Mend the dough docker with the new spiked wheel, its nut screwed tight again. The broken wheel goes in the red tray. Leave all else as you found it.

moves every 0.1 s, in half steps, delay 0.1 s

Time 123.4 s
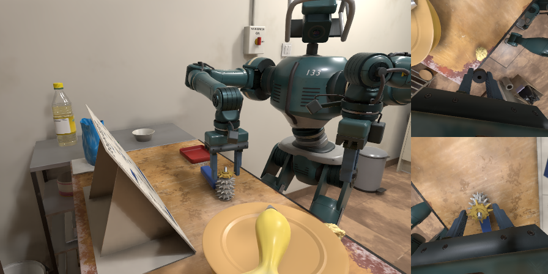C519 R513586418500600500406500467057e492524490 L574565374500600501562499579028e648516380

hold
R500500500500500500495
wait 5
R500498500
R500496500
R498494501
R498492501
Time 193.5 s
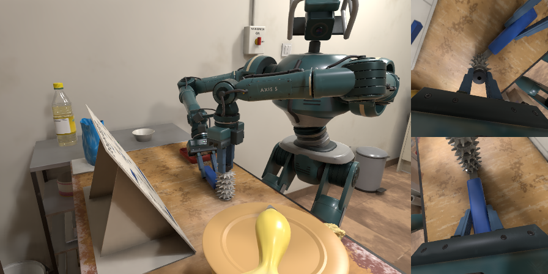C519 R503602447521577439406500467034e479543553 L513581418500600500566500575027e583517393

L500500500500558500500
L500500500500572500500
L500500500500586500500e502502499
L500500500500598500500
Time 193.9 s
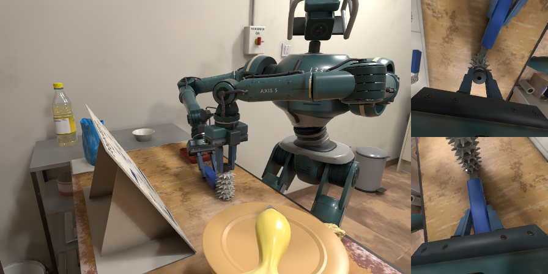C519 R503602447521577439406500467034e479543553 L513582418500600500595500531027e583519393

L499500498500604500500
L499500498500606500500
L499500498500604500500e502504499
L500500500501606502500
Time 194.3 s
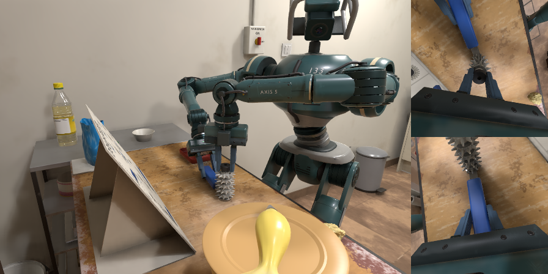C519 R503602447521577439405500468034e479543553 L513582418500600500591500458027e583520393

R500500500500498500500 L500500500500606500500
L500500500500606500500e500506500
L498500501500606500500
L498500501500608500500
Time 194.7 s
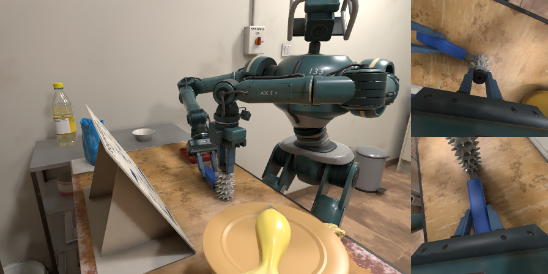C519 R502602447521577439405500467034e479544553 L513582418500600500537500407027e583522393

L499500503500608500500e500504500
L501500502500608500500
L501500502500608500500
R502500499 L498500501500606500500e500504500
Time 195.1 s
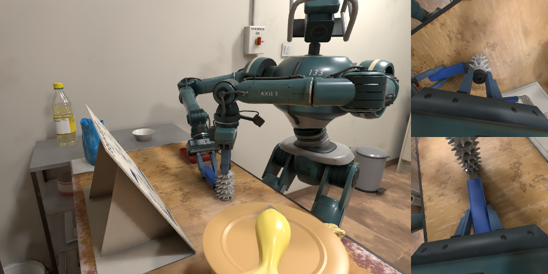C519 R502602447521577439406500467034e479544553 L513582418500600500462500408027e584523392

L499500503500608500500
L499500503500608500500
L499500503500608500500e498500501
L499500503500606500500
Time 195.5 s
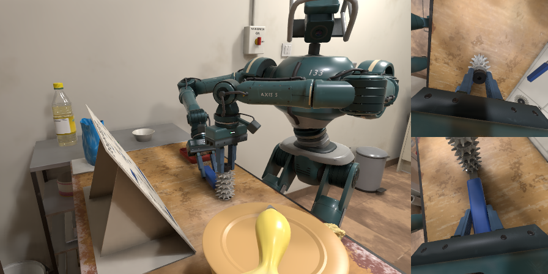C519 R503602447521577439406500467034e479544553 L513582418500600500408500461027e584524392

L499500503500606500500
L499500503500608500500
L499500503500608500500e500502500
L499500503500608500500
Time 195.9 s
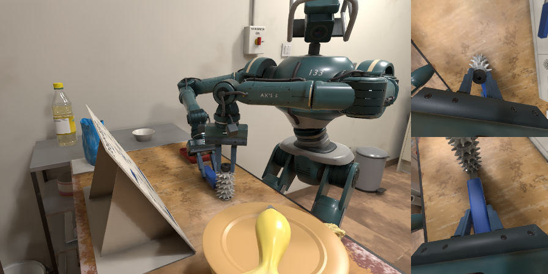C519 R503602447521577439406500467034e479544553 L513582418500600500403500525027e583525392

L499500503500608500500
L499500503500606500500e500502500
L501500502500602500500
L501500502500592500500
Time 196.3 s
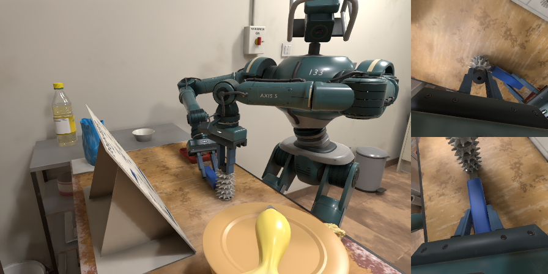C519 R503602447521576439406500467034e479544553 L513582418500600500455500589027e583526392

L500500500500582500500
L500500500500566500500e500498500
L500500500500552500500
L501500502500540500500
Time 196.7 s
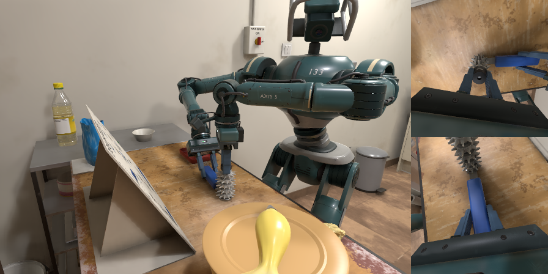C519 R503602447521577439406500467034e479544553 L513582418500600500504500600027e583526392

L501500502500526500500
L500500500500514500500
L500500500500506500500
hold
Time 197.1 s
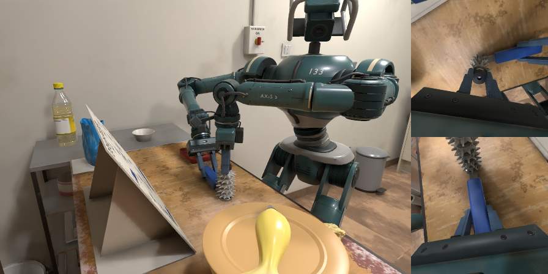C519 R503602447521577439406500466034e479544553 L513582418500600500517500599027e583526392

hold
L500500500500500500514
L500500500500500500513
hold
hold
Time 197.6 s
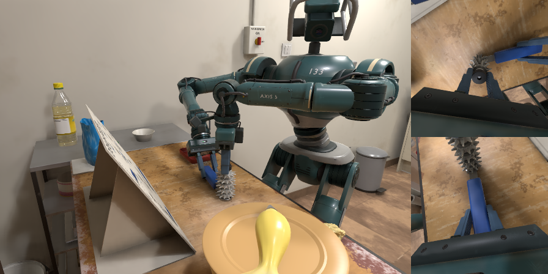C519 R503602447521577439406500467034e479544553 L513582418500600500517500599040e583527392

L500500500500496500500
L500500500500490500500
L500500500500480500500
L500500500500470500500
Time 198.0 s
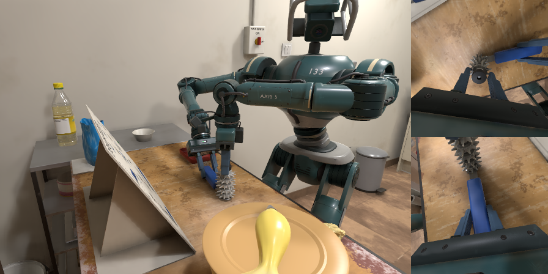C519 R503602447521577439406500467034e479544553 L513582418500600500512500599040e583527392

L500500500500456500500
L500500500500442500500e500492500
L500500500500426500500
L500500500500414500500
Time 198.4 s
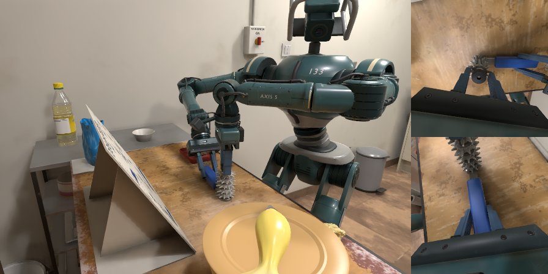C519 R503602447521577439406500467034e479543553 L513582418500600500477500597040e583526392

L500500500500404500500
L499498498500398500500e498492501
Re501506502 L500500500499394498500
L501500502500394500500
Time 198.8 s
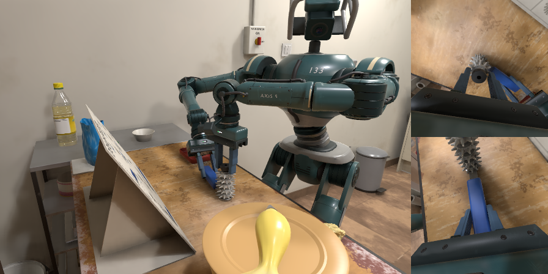C519 R503602447521577439406500467034e479543553 L513582418500600500420500560040e583525392

L501500502500394500500e498496501
L500498500500394500500
L500500500500394500500
L500502500500394500500e501494502
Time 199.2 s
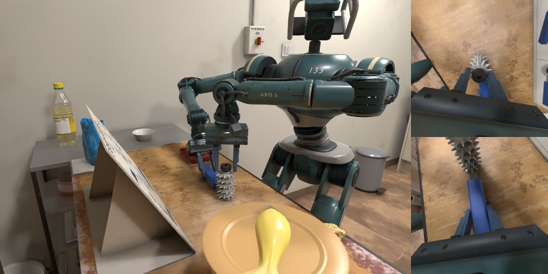C519 R503602447521577439406500467034e479544553 L513582418500600500401500488040e583525392

Re498502501 L500500500500392500500
L500498500500392500500
L499498498500394500500
L500502500500394500500
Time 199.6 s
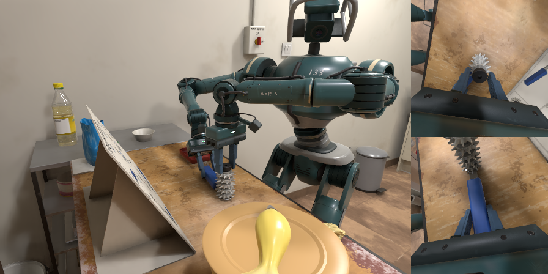C519 R503602447521577439406500467034e479544553 L513581418500600500437500422040e583523392

L500500500500394500500
L500500500500394500500e500492500
L499500498500392500500
L500500500500392500500
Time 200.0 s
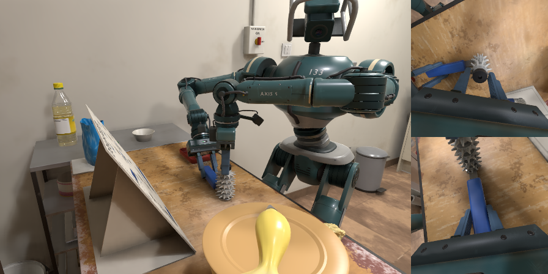C519 R503602447521577439406500467034e479543553 L513582418500600500508500400040e583522392

L500502500500394500500e501492502
L500500500501394502500
L501498502501394502500
L501498502500394500500e500494500
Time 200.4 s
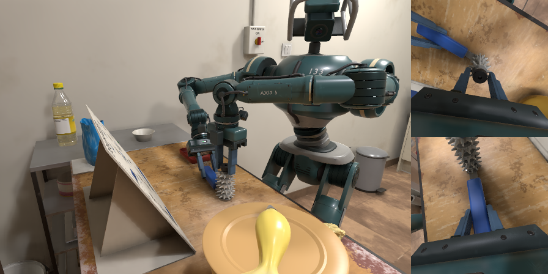C519 R503602447521577439406500467034e479544553 L513582418500600500575500434040e584521392

L498500501500394500500
L498500501500396500500e498488504
L500502500500396500500
L500498500500398500500
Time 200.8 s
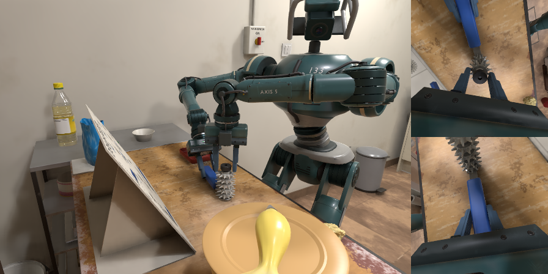C519 R503602447521577439406500467034e479543553 L513582418500600500600500503040e583519393

L500498500500406500500e501490502
L502498499500420500500
L502500499500434500500
L500502500501446502500
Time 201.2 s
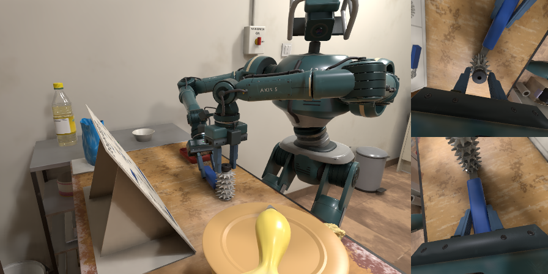C519 R503602447521577439406500467034e479543553 L513581418500600500578500562040e583518393

L500500500500460500500
L500500500500474500500
L500500500500486500500
hold
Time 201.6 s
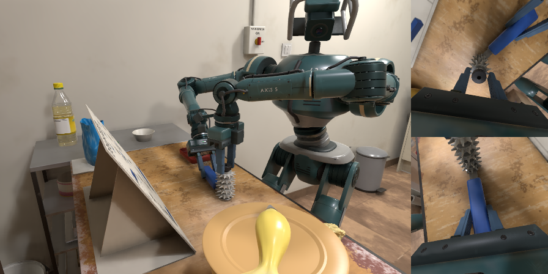C519 R503602447521577439406500467034e479543553 L513582418500600500559500581040e583518393

hold
L500500500500500500460
hold
hold
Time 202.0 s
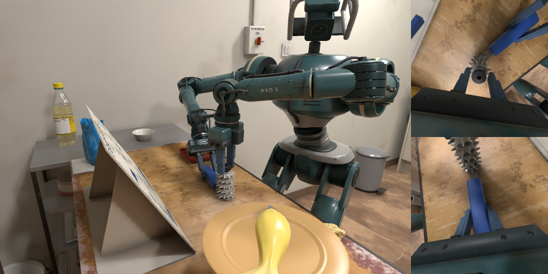C519 R503602447521577439406500467034e479543553 L513582418500600500558500581034e583518393

hold
L500500500500502500500
L500500500500506500500
L500500500500514500500e501494502
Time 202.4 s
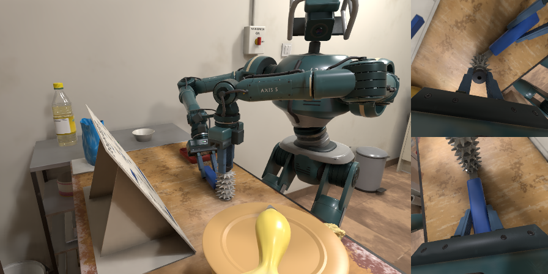C519 R503602447521577439406500467034e479543553 L513582418500600500559500581029e583518393

L500500500500528500500
L500500500500542500500
L500500500500558500500
L500500500500568500500
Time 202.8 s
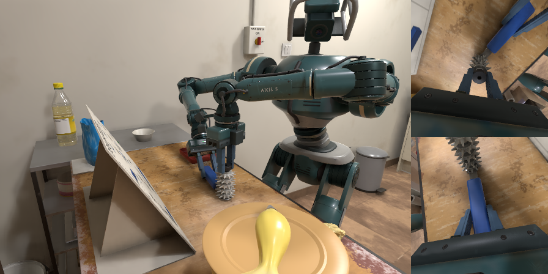C519 R503602447521577439406500467034e479544553 L513582418500600500576500565029e583518393

L500500500500574500500
L500500500500576500500e500502500
L500500500500574500500
L500500500500574500500
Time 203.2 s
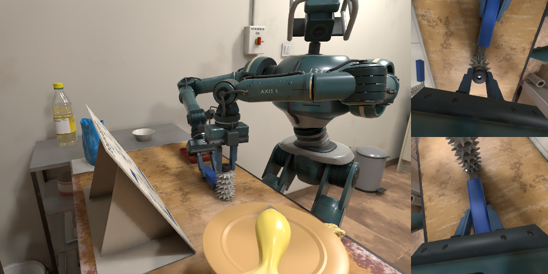C519 R503602447521577439406500467034e479544553 L513582418500600500597500524029e583519393

L500500500500576500500
L500500500500576500500e499504498
L500500500500574500500
L500500500500574500500
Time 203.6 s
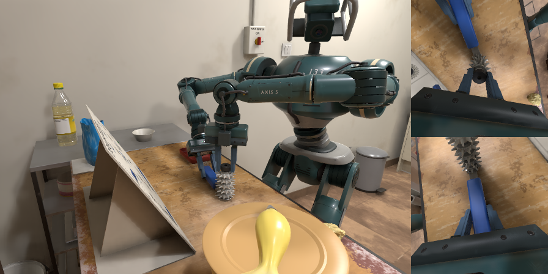C519 R503602447521577439406500467034e479543553 L513582418500600500593500464029e583520392

L500500500500576500500
L500500500500576500500e500502500
L500500500500576500500
L501500502500576500500
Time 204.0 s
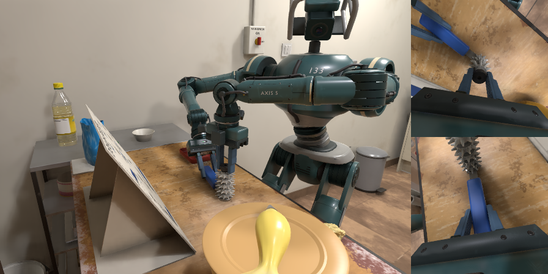C519 R503602447521577439405500467034e479543553 L513582418500600500562500422029e584522392

L500500500500576500500
L498500501500574500500
L498500501500566500500e497498502
L501500502500554500500
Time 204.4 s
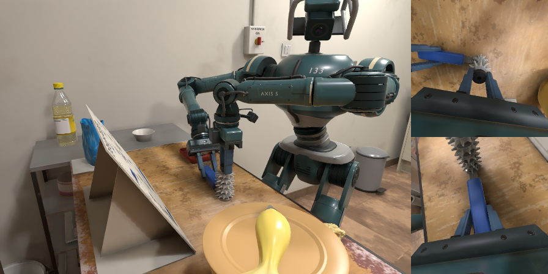C519 R502602447520577439405500468034e479543553 L513582418500600500521500402028e583523392

L501500502500538500500
L499500503500526500500
hold
hold
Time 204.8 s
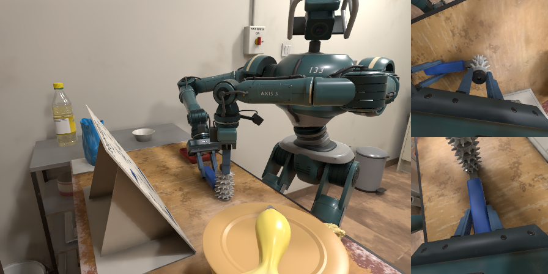C519 R502602447520577439405500468034e479543553 L513582418500600500492500400029e583523392

hold
L499500503500510500500
L499500503500518500500
L499500503501526502500
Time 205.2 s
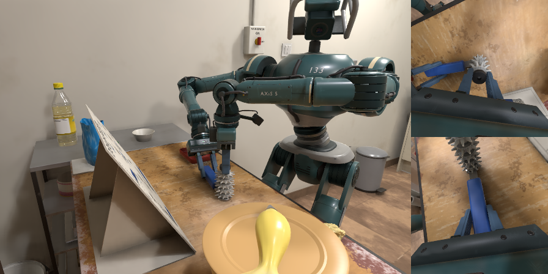C519 R502602447521577439405500468034e479543553 L513582418500600499488499401029e583523392

L499500503503528501500
L501500502502526499500
L501500502500522500500
L500500500500514500500
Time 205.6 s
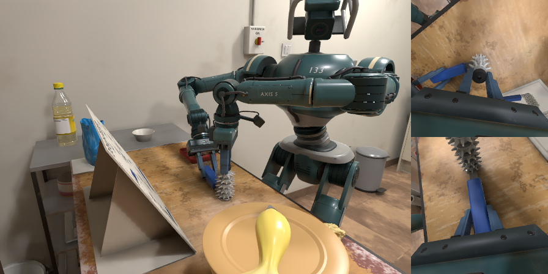C519 R503602447521577439406500467034e479543553 L513582418500600500470500405028e583523392

L500500500
hold
hold
R500500500500500500540 L500500500500500500540
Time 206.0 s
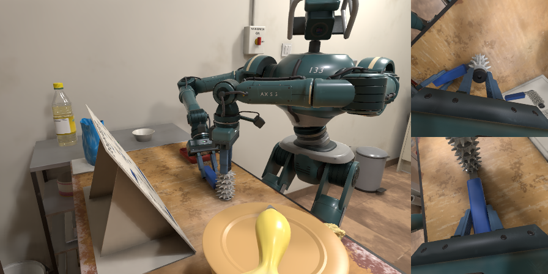C519 R503602447521577439406500467034e479543553 L513582418500600500466500406028e583523392

R500500500500500500540 L500500500500500500540
R500500500500500500540 L500500500500500500540
R500502500500500500540 L500500500500500500540
R500502500500500500540 L500500500500500500540
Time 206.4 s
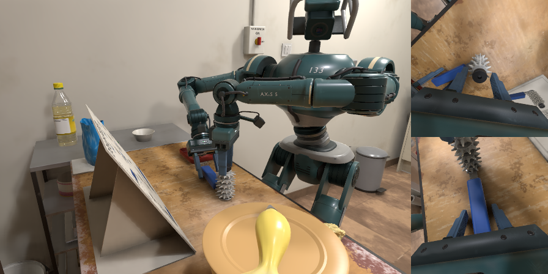C519 R503602447521577439406500467063e479543553 L513582418500600500466500406060e583523392

R500500500500500500540 L500500500500500500540
R500500500500500500538 L500500500500500500540
L500500500500500500532
hold
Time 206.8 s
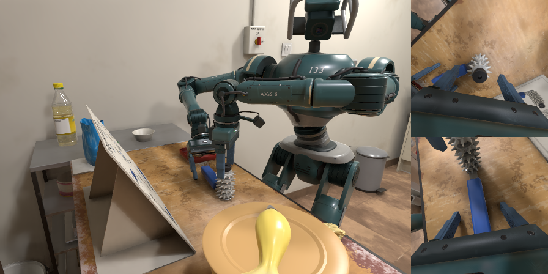C519 R503602447521577439406500467095e479543553 L513582418500600500466500406092e583523392

hold
hold
hold
R500498500 L500498500
R500496500 L500496500
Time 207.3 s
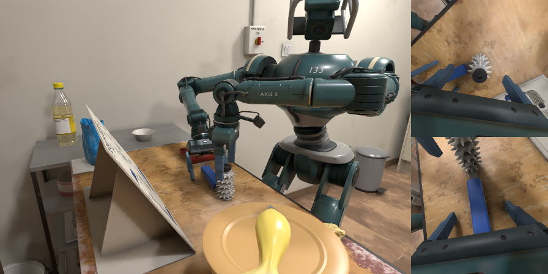C519 R503602447521577439406500467110e479543553 L513582418500600500466500406110e583523392

R500494500 L500494500
R498492501 L501490502
R497488499 L501486502
R497484502 L500482500
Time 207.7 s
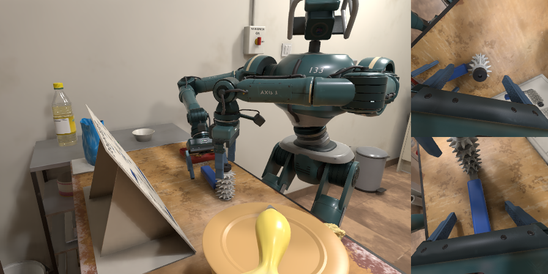C519 R502601447521577439406500467110e479543553 L513580418500600500466500406110e583523392

R498480504 L500478500
R496476505 L500474500
R497472506 L500472500
R497470511 L500472500e500480504
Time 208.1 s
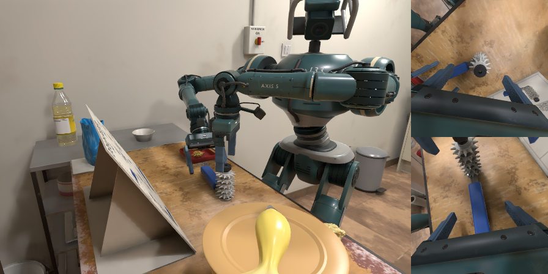C519 R502595448521577439406500467110e479540555 L513574418500600500466500406110e584520392

R498470513 L500472500
R501468513 L499474498
R501468513 L504476495
R502470515 L509480492
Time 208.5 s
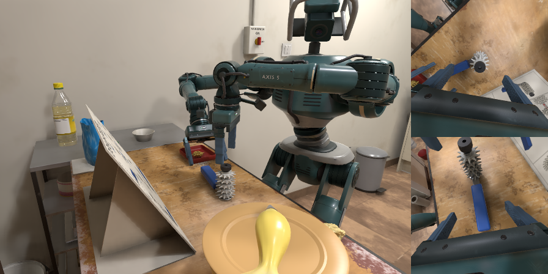C519 R502589451521577439406500467110e479539558 L513569418500600500466500406110e584517393

R501468518 L516480484
R501466521502500499500 L524482477
R501466525503500501500 L534482471
R502466527504500502500 L541482467
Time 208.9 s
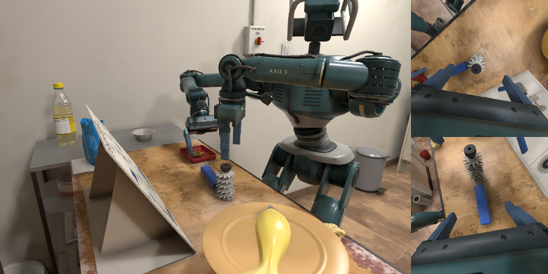C519 R502583455521577440406500467110e480537562 L517566414500600500466500406110e587516391

R503468528505500501500 L547482461
R507468531505500501500 L551482456e555488472
R507466535505500501500 L557482448
R508466537505500501500 L562484443
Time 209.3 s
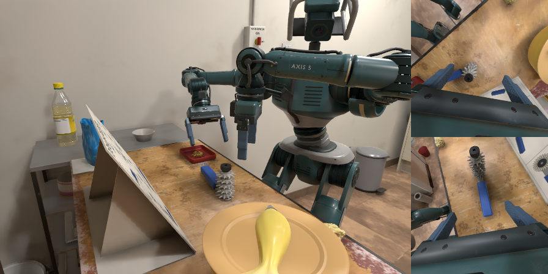C519 R503575462520579443406500467110e483532568 L528561404500600500466500406110e601514384

R510468541508500502500 L567488437
R512468544508500502500 L572486432
R512468544508498502500 L573486431
R512468544508498502500 L572488432e576500488
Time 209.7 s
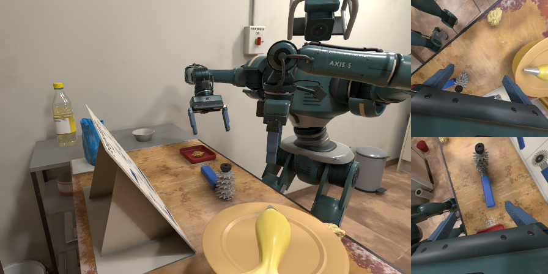C519 R505568471519583447406500467110e486530574 L543558391499600500466500406110e616515378

R511470542508500502500 L567492437
R510474536506500503500 L561494446
R508478530505500501500 L551496453
R506484526505500501500 L540498462
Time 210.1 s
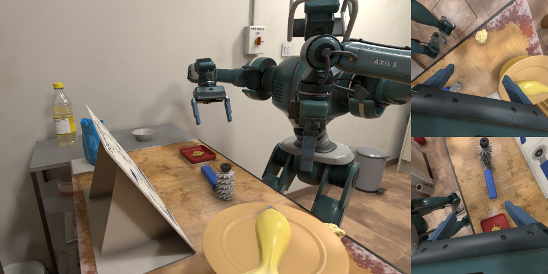C519 R507563478517585450406500467110e488529578 L554557380500600500466500406110e627515377

R505488520 L531498470
R503492512 L522498478
R501496506 L513500487
L504500495
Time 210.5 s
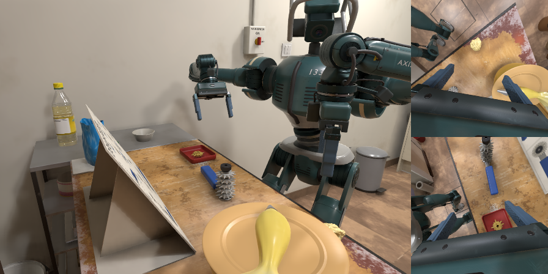C519 R508560482517586452406500467110e490529581 L560557374500600500466500406110e634517377

hold
hold
L500500500
hold
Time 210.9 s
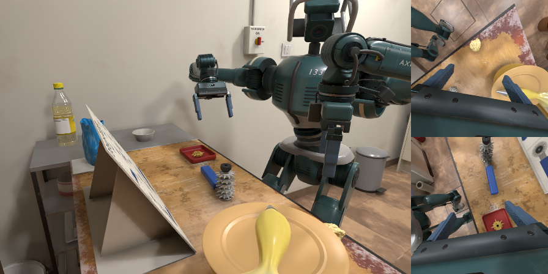C519 R508560482517586452406500467110e490529581 L561557374500600500466500406110e634517377

hold
hold
hold
hold
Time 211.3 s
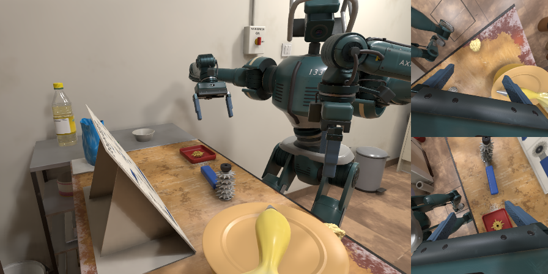C519 R508560482517586452406500467110e490529581 L561557374500600500466500406110e634517377

hold
hold
hold
hold
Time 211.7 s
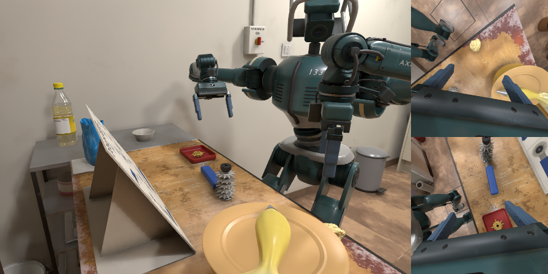C519 R508560482517586452406500467110e490529581 L561557374500600500466500406110e634517377

done
